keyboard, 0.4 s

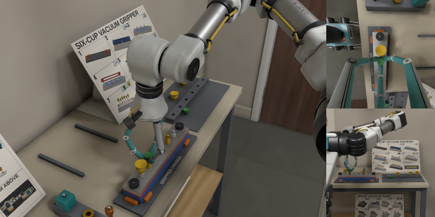R -49 576 581, -5 100 1, -52 -4 86, 9, tips 0 -11 199, 10 6 199, -9 5 199. Base. Camera 659, -1 59 81, 100 2 0

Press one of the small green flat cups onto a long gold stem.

> r3 w1 thumb 0 -11 3 index 13 8 5 middle -14 9 6
